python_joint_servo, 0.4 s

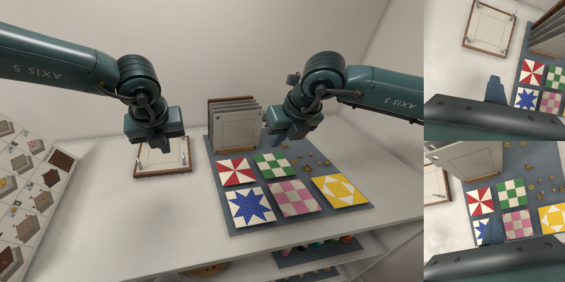R joints 98 64 -88 120 -98 84 -123, 456 -254 194, 35 3 -94, -1 -100 -4, 0. L joints 128 15 -123 102 -77 56 80, 487 25 196, 35 -7 -93, -1 -100 7, 0. Torso joints 333. Base. Head -12 38. Camera 114 -17 494, 77 -16 -61, -20 -98 0
right.servo_j([1.715, 1.114, -1.529, 2.093, -1.712, 1.461, -2.140])
right.gripper.move(0.000)
left.servo_j([2.228, 0.255, -2.147, 1.782, -1.347, 0.970, 1.393])
left.gripper.move(0.000)
torso.move(0.333)
base.move(0.000, 0.000, 0.000)
head.move(-0.201, 0.660)

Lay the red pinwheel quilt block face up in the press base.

right.servo_j([1.602, 1.122, -1.575, 2.043, -1.875, 1.297, -2.155])
left.servo_j([2.115, -0.017, -2.164, 1.609, -1.455, 0.926, 1.570])
head.move(-0.200, 0.659)
